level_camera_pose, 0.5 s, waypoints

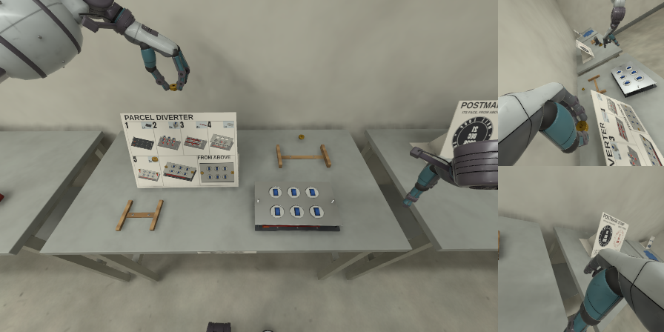R 523 495 324, 1 100 -1, 73 0 68, 85, tips 21 -14 152, 22 129 153, 8 54 93. L -251 296 599, 1 100 0, -97 1 -24, 20, tips 22 -38 153, 34 -78 154, 8 -78 154. Base. Head 3 50. Camera 662, 0 77 64, 100 0 0
R631624331501600499573500568085t500500500i500500500m500500500 L437574400501600500403501476020t500500500i500500500m500500500 B500500500 E500500

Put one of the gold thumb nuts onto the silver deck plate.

R630624331501600500573500568085 L437574400500600501403500475005t501486496i499508498m500506498 B504462523
